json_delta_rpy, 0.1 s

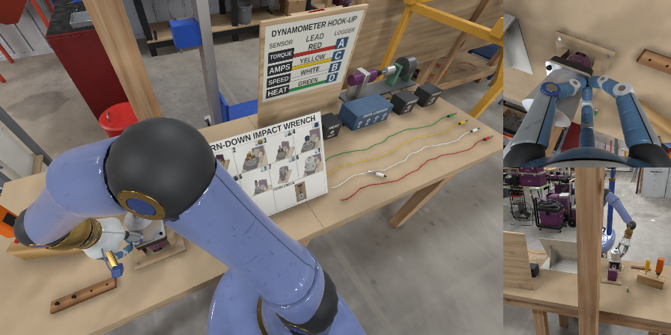R 363 315 127, 20 -21 -96, 27 95 -15, 5, tips 0 -10 146, 10 5 147, -8 5 147. Base. Camera 11 121 732, 59 -25 -77, -39 -92 0

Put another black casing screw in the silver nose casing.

{"arm": {"position": {"x": 0.6, "y": 0.2, "z": 0.0}, "grip": 0.00, "index": {"index_x": -0.6, "index_y": 1.1, "index_z": 0.6}}}
